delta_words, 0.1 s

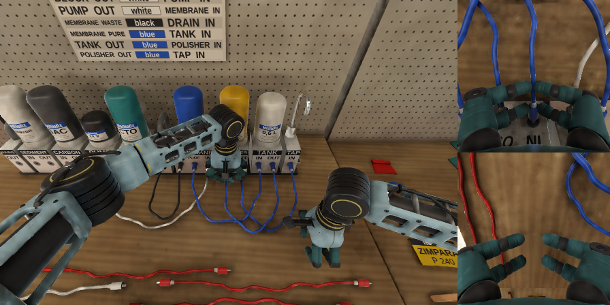R 204 530 209, 0 100 -1, 0 1 100, 22, tips 19 -19 109, 19 19 109, -19 18 109, -19 -19 109. L -9 527 411, -1 100 2, -100 -1 2, 2, tips 19 8 109, 19 -10 109, -19 -13 109, -19 13 109. Base. Head 0 45. Camera 571, 0 71 71, 100 0 0

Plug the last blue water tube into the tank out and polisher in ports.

R right 0t500500500i500500500m500500500r500500500 L up 1 away 2 tipaway 0 close 2t500498498i500504498m500503498r500497498 B500500500 E500499
